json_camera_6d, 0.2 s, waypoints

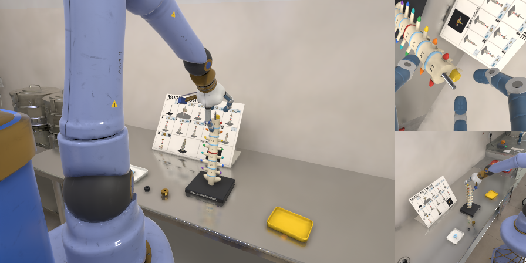R 69 -70 829, 27 45 85, 32 -88 36, 67, tips 0 -68 148, 25 14 146, -24 14 146. Base. Camera 525, 4 -94 -35
{"arm": {"position": [0.069, -0.070, 0.829], "rotation": [-0.909, -0.173, 0.378, 0.316, -0.878, 0.358], "gripper": 0.067, "thumb": [0.000, -0.068, 0.148], "index": [0.025, 0.014, 0.146], "middle": [-0.024, 0.014, 0.146]}, "base": [0.000, 0.000, 0.000]}

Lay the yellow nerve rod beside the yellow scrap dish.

{"arm": {"position": [0.068, -0.064, 0.831], "rotation": [-0.909, -0.173, 0.379, 0.317, -0.878, 0.358], "gripper": 0.072, "thumb": [0.000, -0.076, 0.148], "index": [0.025, 0.015, 0.147], "middle": [-0.024, 0.014, 0.147]}, "base": [0.000, 0.000, 0.000]}
